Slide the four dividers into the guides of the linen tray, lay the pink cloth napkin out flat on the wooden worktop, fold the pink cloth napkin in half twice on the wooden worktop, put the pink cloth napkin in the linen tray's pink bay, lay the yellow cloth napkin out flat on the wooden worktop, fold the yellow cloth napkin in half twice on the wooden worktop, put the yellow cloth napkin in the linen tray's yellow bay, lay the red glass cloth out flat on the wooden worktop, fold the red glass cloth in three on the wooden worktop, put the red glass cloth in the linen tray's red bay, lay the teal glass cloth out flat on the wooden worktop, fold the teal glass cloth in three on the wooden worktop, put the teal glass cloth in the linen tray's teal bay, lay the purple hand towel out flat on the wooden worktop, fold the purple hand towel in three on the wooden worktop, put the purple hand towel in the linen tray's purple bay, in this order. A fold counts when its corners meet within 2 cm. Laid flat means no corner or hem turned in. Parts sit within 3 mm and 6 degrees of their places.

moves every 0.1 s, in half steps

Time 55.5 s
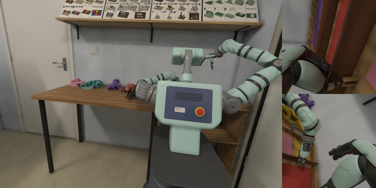C515 R623508524505594534433478571081t513490603i518589604m503590605e677500439 L595570574515585550402507519001t513469604i518455606m504455605e501553533

L498502498
hold
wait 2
Lt500494498i499504498m500502499
Lt501500500i500501500m500501500
Lt500501500i500499500m500499500
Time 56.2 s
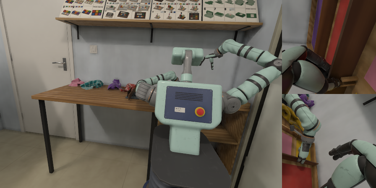C515 R623508524505594534433478571081t513490603i518589604m503590605e677500439 L595571574515585550402507519002t513470605i518454606m504454606e501554533

Lt500501500i500498500m500498500
Lt500502500i500498500m500497500
Lt500502500i500497500m500497500
L500498498t500502500m500497500
Lt499500500i500497500m500497500
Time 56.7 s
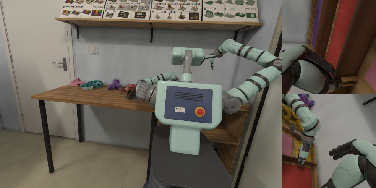C515 R623508524505594534433478571081t513490603i518589604m503590605e677500439 L595571574515585550402507519009t513473605i518451606m504451606e501554533

hold
hold
hold
hold
L498484496t500501500
L498472496i500499500m500499500
